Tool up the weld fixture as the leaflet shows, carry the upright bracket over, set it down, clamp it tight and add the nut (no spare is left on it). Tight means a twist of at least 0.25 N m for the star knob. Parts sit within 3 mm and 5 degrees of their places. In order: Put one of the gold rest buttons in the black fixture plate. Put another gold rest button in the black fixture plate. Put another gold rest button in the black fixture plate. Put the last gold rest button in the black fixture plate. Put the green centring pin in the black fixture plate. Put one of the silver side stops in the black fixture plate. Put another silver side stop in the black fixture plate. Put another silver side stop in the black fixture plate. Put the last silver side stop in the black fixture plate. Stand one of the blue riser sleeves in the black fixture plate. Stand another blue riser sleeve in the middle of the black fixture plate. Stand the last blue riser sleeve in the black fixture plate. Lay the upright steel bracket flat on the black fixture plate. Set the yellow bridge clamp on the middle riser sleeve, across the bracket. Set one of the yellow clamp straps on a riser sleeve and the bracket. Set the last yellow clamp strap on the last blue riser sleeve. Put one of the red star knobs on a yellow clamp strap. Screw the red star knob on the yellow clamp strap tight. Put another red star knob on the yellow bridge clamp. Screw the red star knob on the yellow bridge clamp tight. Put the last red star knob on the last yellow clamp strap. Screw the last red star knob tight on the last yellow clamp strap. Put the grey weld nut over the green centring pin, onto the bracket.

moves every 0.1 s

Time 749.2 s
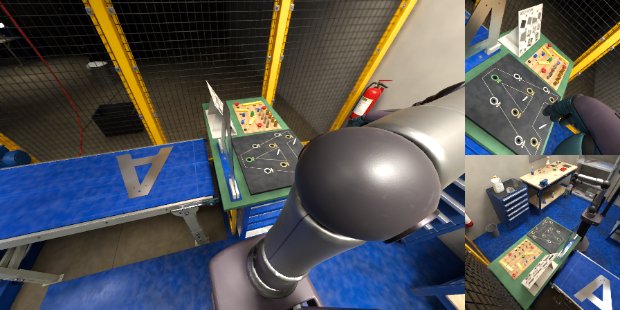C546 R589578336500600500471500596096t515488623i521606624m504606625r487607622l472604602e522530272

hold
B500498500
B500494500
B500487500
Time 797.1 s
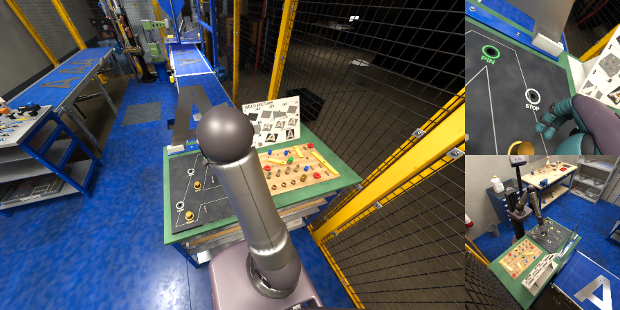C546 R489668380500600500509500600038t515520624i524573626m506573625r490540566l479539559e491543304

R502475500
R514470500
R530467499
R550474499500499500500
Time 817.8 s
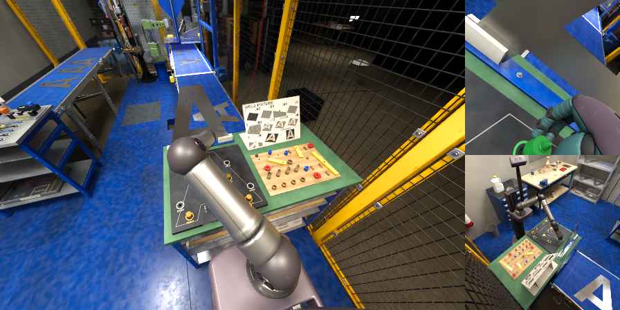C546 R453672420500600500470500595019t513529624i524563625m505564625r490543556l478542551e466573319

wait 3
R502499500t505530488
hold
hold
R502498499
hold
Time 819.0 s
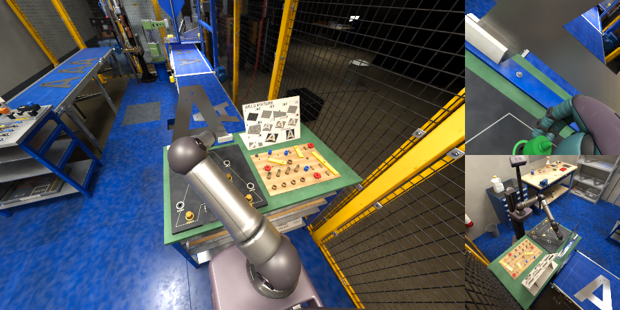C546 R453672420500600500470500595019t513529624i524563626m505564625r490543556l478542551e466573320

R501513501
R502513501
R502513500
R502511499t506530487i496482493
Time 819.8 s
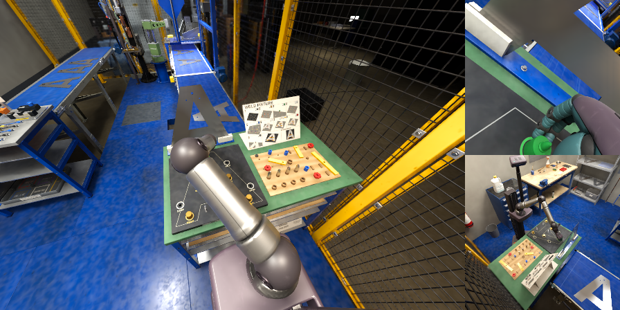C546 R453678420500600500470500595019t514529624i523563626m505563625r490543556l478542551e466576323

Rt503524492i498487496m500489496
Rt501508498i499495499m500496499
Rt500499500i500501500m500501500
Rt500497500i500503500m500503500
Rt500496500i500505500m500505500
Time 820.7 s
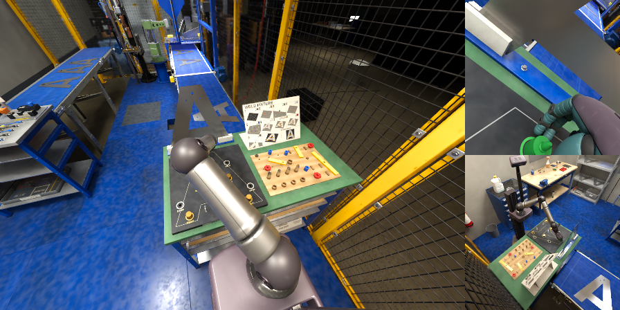C546 R453679420500600500470500595033t515523624i523570625m506571626r490540561l478540556e466576323

R501486499t500497500i500503500
R502472499r500500502l501500502
R502456499r500500502
R505447497t500502500i500499500m500499500r500500503l501500503e501479482
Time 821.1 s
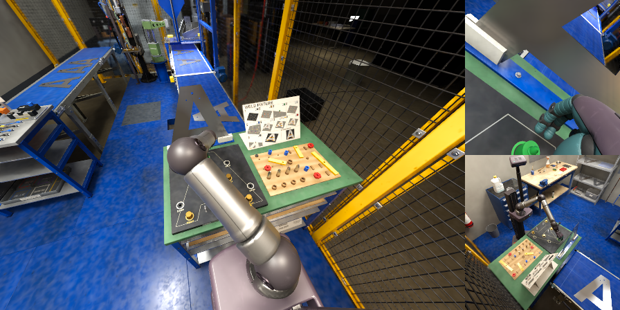C546 R453670420500600500470500595038t515520624i523573626m506574626r490540564l479539558e465573320

R519449492500502500500t501507499i500496499m500496499r500500501l500500501e508472481
R536457486500504500500t500502500i500498500m500497500r500500501l500500501
R553472480500505500500t500507499i500496499m500496499l500500499
R562484475499505500500t500498500i501500500m501500500r500500501l501500500
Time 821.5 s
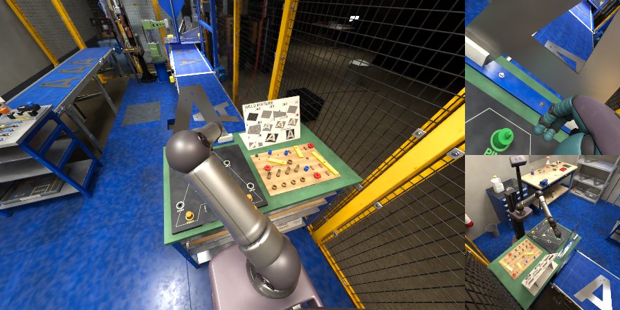C546 R462657417500600500473499596030t515525624i523570625m506570625r490540565l478539559e470563314

R567493473499506500500i500501500
R568497472499506500500t500496501e536469494
R568498472500506500500m500501500
R569497472500506500500
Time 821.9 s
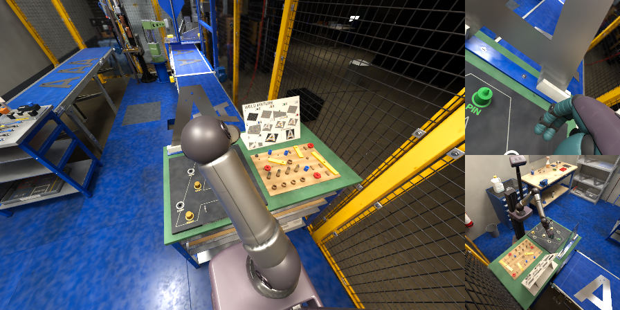C546 R486655407500600500480500598034t515522624i523571625m507571625r490540566l479539559e481552311

R569497472500506500500
R569497472500506500500
R569498472500506500500
R569498472499506500500
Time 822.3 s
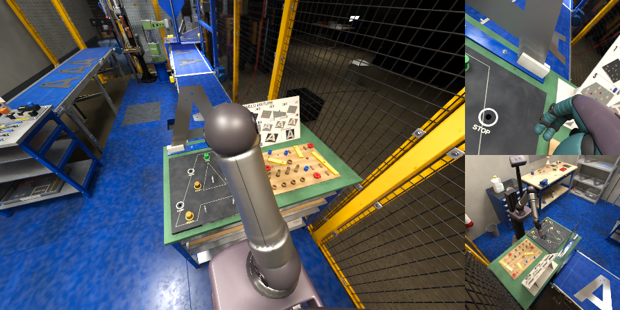C546 R508655399500600501487499599034t515522624i523571625m507571625r490540566l479539559e494545309

R569498472499507500500
R568498472499507500500
R568498472500507500500
R567501473500506500500
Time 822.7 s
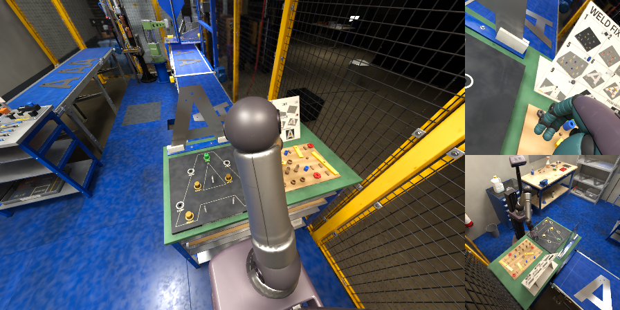C546 R530654390499600500495500600034t515522624i523571625m507571625r490540566l479539559e503541308

R560512475500505499500
R550524479500504499500
R534533486
R519533492500502500500
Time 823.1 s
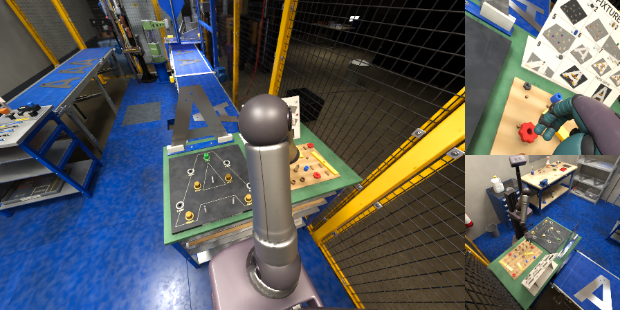C546 R545660384500600500499500600034t515522624i523571625m507571625r490540566l479539559e509543313

R508524496
hold
hold
hold
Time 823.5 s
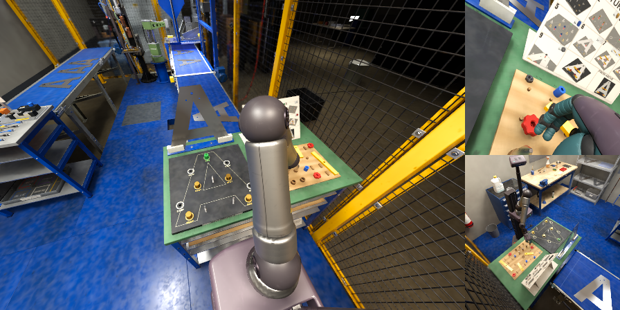C546 R547666383500600500500500600034t515522624i523571625m507571625r490540566l479539559e510546319

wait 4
R500500499
hold
hold
hold
R500511499
R500523498
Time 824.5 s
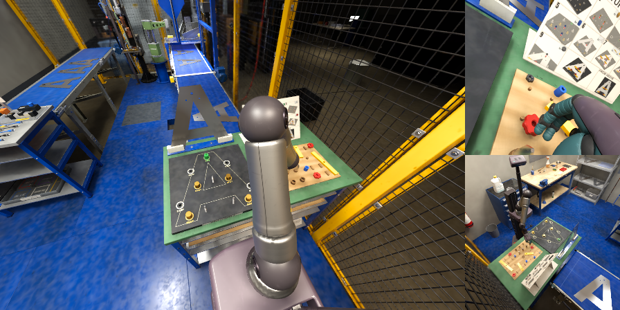C546 R546668383500600500500500600034t515522624i523571625m507571625r490540566l479539559e510546319

R500531498
R500530498
R500520499
R500511499
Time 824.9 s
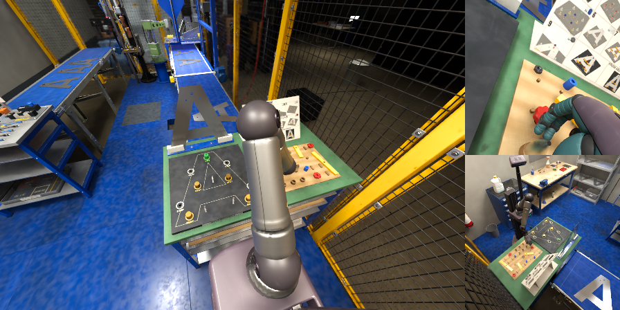C546 R546677383500600500500500600034t515522624i523571625m507571625r490540566l479539559e509552327

hold
Rt500507500i500495500m500495500
Rt500513500i500489500m500488500
Rt500512500i500489500m500488500
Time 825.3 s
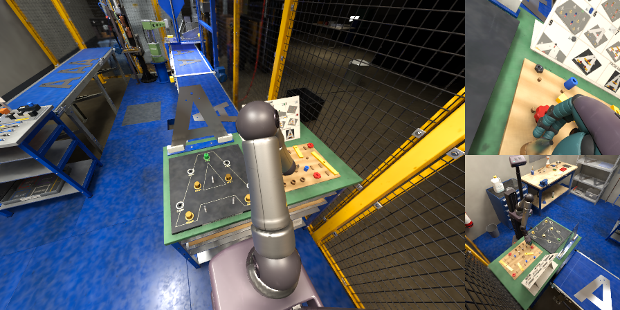C546 R546678383500600500500500600018t515531625i523564625m507563625r490540566l479539559e509553328

Rt500502500i500494500m500496500
Rt501508497i500499499m499498498r500500499
Rt502520492i499494497m499493495r500500497l500500498
Rt502522492i499493497m499492496
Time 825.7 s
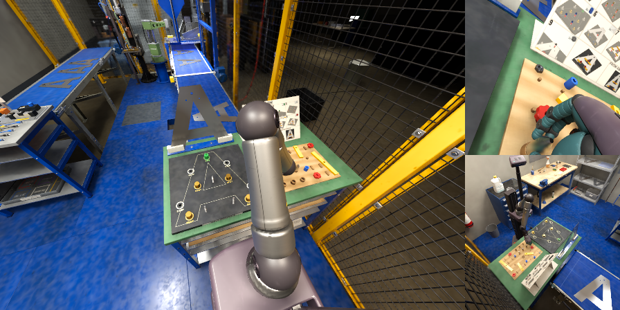C546 R546678383500600500500500600012t516535623i524562625m506562624r490540564l479539558e509553328

Rt501517494i498491497r500500497l501500497
Rt501517494i498489497m500491497r500500497
Rl501500498
Rr500500497l500500498
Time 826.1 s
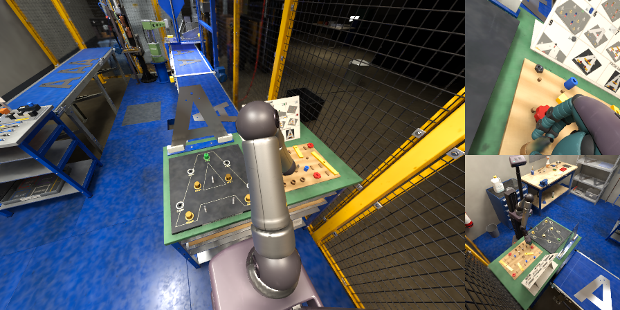C546 R546678383500600500500500600012t516535624i524562625m506561625r490540561l479539555e509553328

hold
Rr500501497l500500498
R500494499
R500484499i498490496r500501498l500501498
R500471499
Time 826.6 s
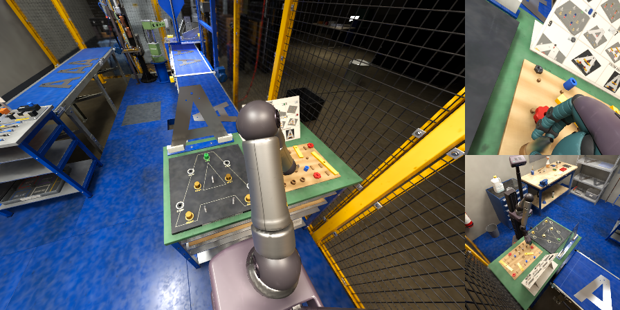C546 R546676383500600500500500600012t516535624i524562625m506561625r490541558l479540553e509552326

R501460499
R496451497t501519493i498489496m500491496r500501499l500501499
R488445494500499500500t501522491i498488495m500489495
R473451489t502525489i498486495m500488494l500501499
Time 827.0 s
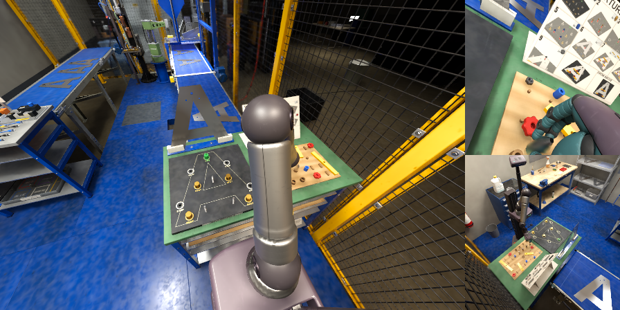C546 R545662382500600500499500600012t515535624i523562625m506561625r490542557l478541551e511542313

R456466483500498500500t502526489m499487494r499501499
R443482478500497500500
R436493475500496500500
R434498474500496500500
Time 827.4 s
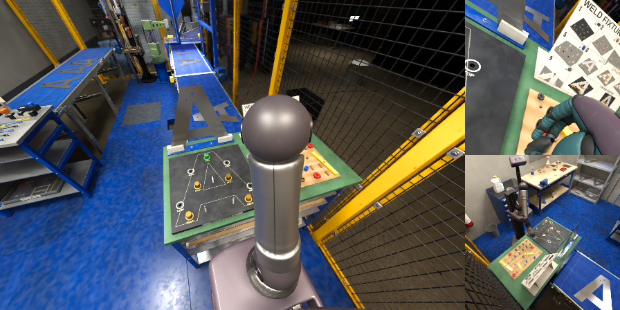C546 R531653378500600500497500600011t515536623i524561625m505561625r490542556l478542551e510535296

R433499473500497500500
R438500475500497500500
R447500478500497500500
R457500482e492498484
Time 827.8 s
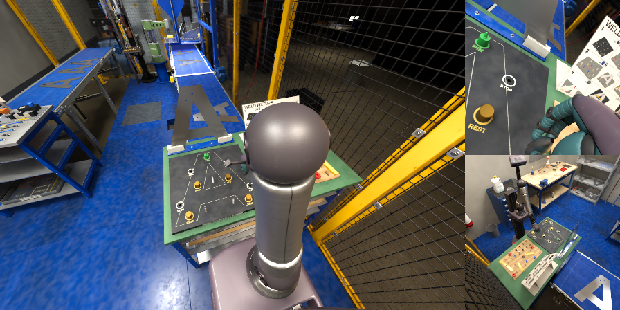C546 R510653370500600500494500600011t515536623i524561625m505561625r490542556l478542551e510533287

R462500485500498501500e483500485
R464500486499498501500e473503484
R464500486e467505482
R465499486500498500500e464506479
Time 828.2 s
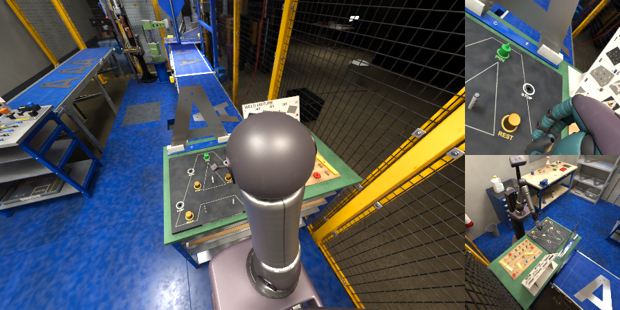C546 R495653364500600500491500600011t515536623i524561625m505561625r490542556l478542551e503533282

R464499485500498500500e461508475
R457498483500498500500e453513468
R449498480500497500500t502525489i497486495r500501500e446520458
R440498477501497500500
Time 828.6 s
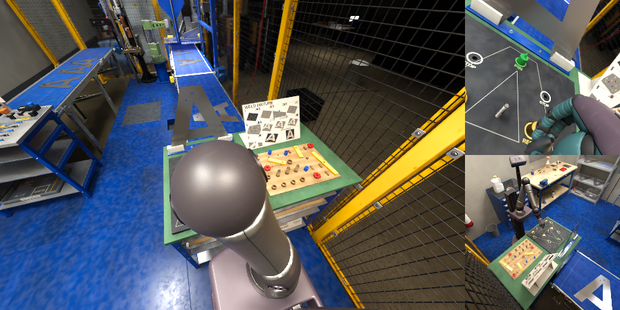C546 R482654359500600499489501599011t515536623i524561625m505561625r490543556l478542551e488537272

R436498475501497500500
R434498474500497500500
R433498474500496501500
R433499473500496501500e457557438
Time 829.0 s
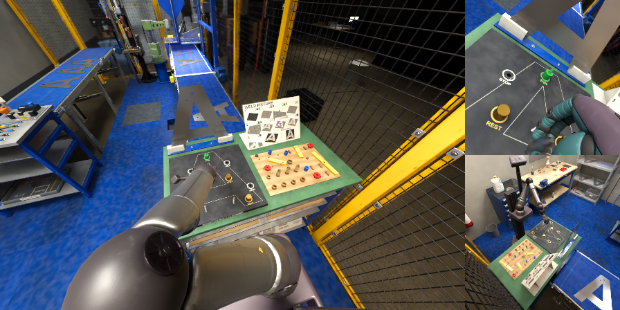C546 R461653351500600500485500599011t515536623i524561625m505561625r490543556l478542551e469551252

R434500474500496501500e464560442
R441503476e469560451
R451507480500498500500e473561460
R461510484500498500500e471575464
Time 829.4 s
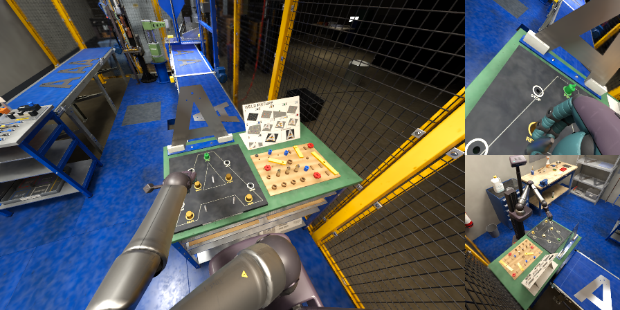C546 R443654345500600500482500598011t515536623i524561625m505561625r490543556l478542551e458570236

R467517487e471587469
R473527489500498501500e475588478
R479535492i497485494e481588484
R488538495e488572491
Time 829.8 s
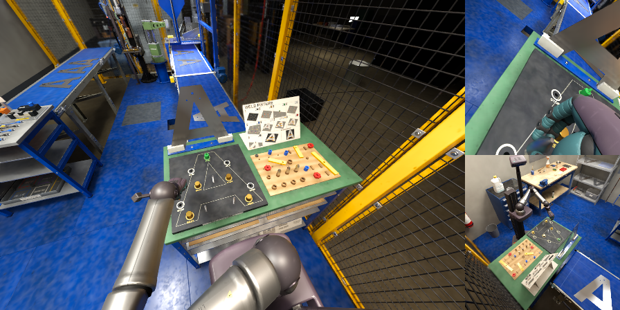C546 R432660340500600500480500598011t515536623i523561625m505561625r490543556l478542551e450598227

R494535497e493552497
R499524499e497525500
R501513500e499510499
Rt501524490e500502499
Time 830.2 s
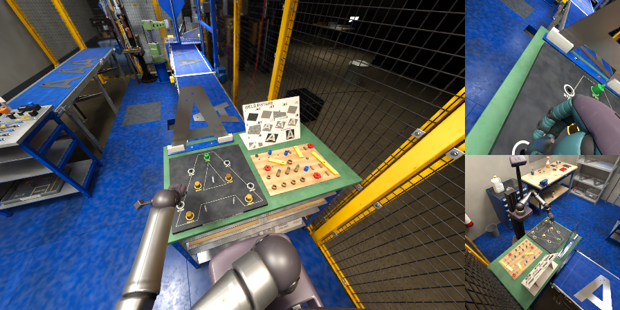C546 R429671339500600500480500598011t515536623i523561625m505561625r490543556l478542551e448611226

hold
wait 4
R502499500
hold
hold
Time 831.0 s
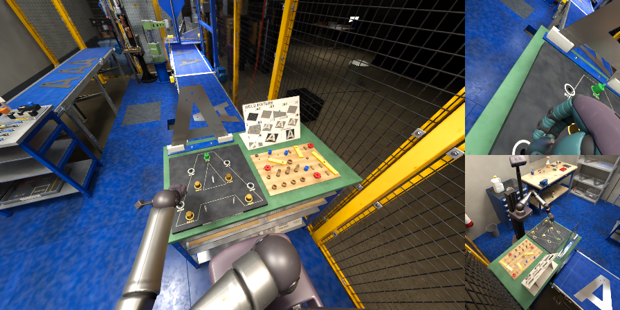C546 R429671339500600500480500598011t514536623i523561625m505561625r490543556l478542551e448610226

hold
R501503501
R500507501
R500510501
R500510500
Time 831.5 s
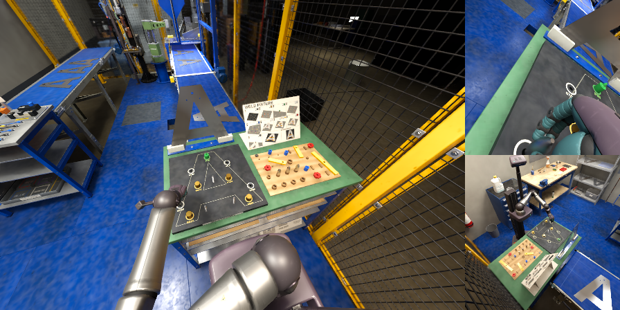C546 R429673340500600500480500598011t514536623i523561625m505561625r490543556l478542551e448611226

R501507500
hold
hold
hold
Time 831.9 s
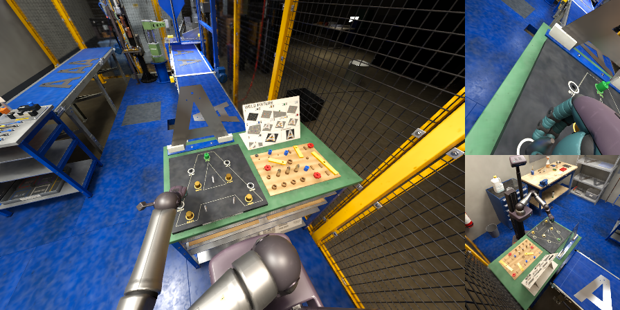C546 R429675340500600500480500598011t514536623i523561625m505561625r490543556l478542551e448612226

hold
R501502500
R501506500
R501508500
R501507500
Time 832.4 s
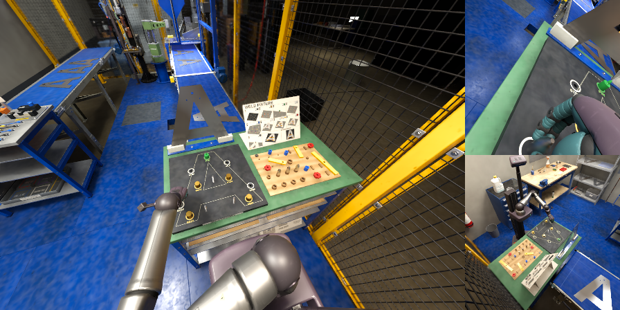C546 R429677340500600500480500598011t514536623i523561625m505561625r490543556l478542551e447613226

R501504500
R501502500
hold
hold
Rt501519493i499488496m501490496
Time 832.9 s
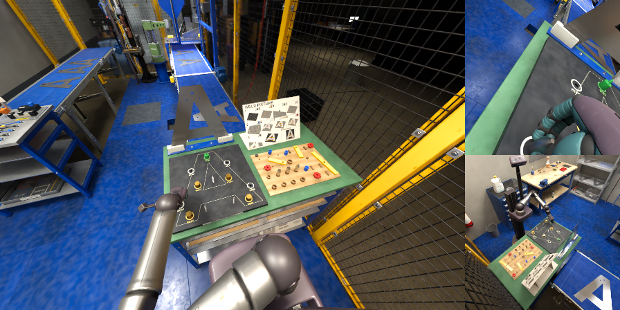C546 R429678340500600500480500598011t514535624i523561625m505561625r490543556l478542551e447613227

Rt500506498i500496499m500496499
Rt500499500i500501500m500501500
Rt500497500i499504500m499503500
Rt500497500i499505500m500505500
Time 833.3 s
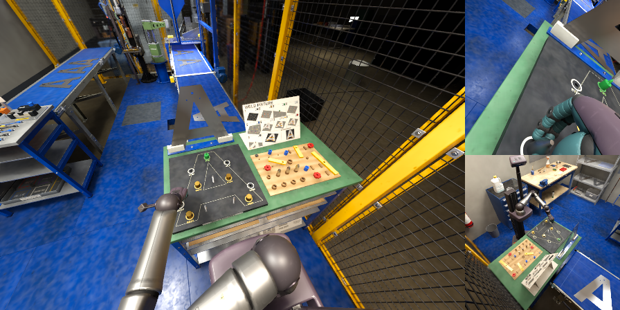C546 R429678340500600500480500598014t514533624i523562625m505562625r490543556l478542551e447613227

R501500500
Ri500499500m500501500
Rt501497500i501500500m501500500r500498503l500499504
R501497500t501492500i501505500m501505500r500499503l500499503
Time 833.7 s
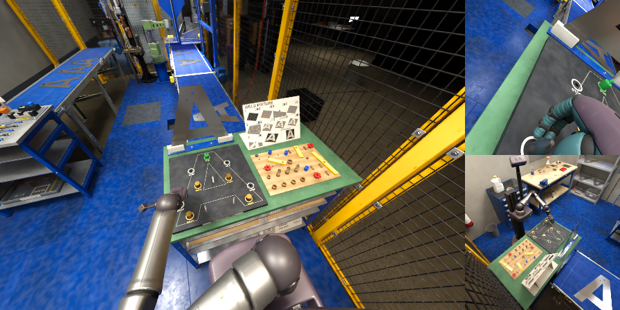C546 R429678340500600500480500598020t514531624i523565625m505566625r490543556l478542551e447613227

R501486500r500498506l501498506e501497499
R501471500r500500504l501499503e502489498
R502455500r500500504l500500503e503483498
R506446502r500500502l500500502e500502500
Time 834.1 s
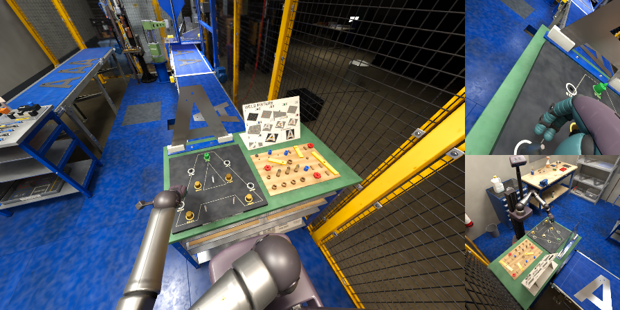C546 R429671340500600500480500598033t515523624i523570625m506571625r490541563l478540557e448611226

R522450507r500500502e497507504
R539461514500501500500r500500502l501500501e493502511
R555476519500502500500l501500501e490491521
R565487524500503500500r500499501
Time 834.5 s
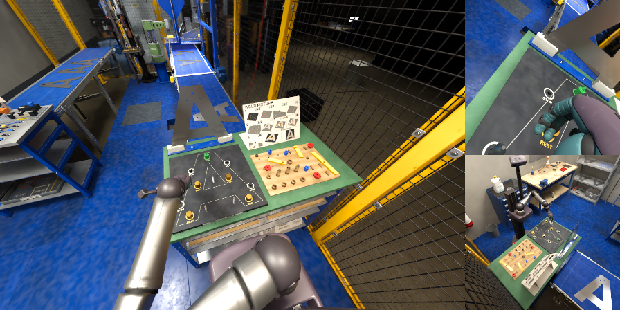C546 R439657343500600500481500598033t515523624i523571625m506571625r490541565l479540559e446611229

R569495525500503500500
R571497525500503500500e485481542
R571498525500503500500e484484548
R571498525500503500500e485484556
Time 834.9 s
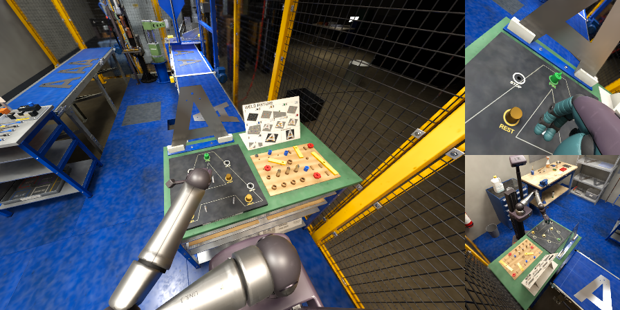C546 R461656352499600500484500599033t515523624i523571625m506571625r490540566l479539559e441605242

R571498525500504499500e488482563
R572498525e490482570
R571498525500503500500e495482577
R572498525500503500500e501484583
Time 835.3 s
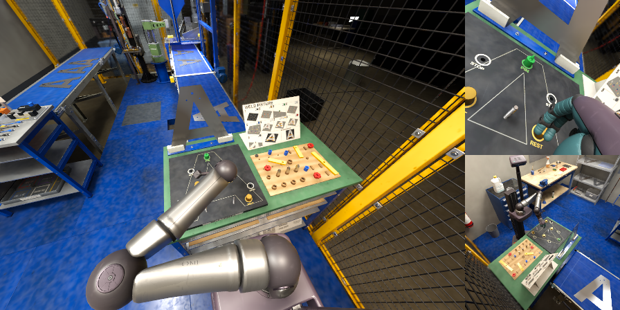C546 R481655359500600500487500599033t515523624i523571625m506571625r490540566l479539559e437599264

R571498525500503500500e508485585
R572498525500503500500e515486587
R571498525500503500500e523486586
R571498525501503500500e529488583
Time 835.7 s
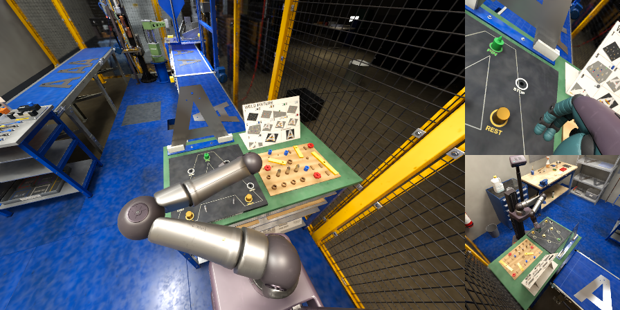C546 R507655368500600499491501600033t515523624i523571625m506571625r490540566l479539559e441593292

R571498524501504500500e536490579
R572497524e542492576
R572498524500503500500e548494572
R572498524500503500500e552496567
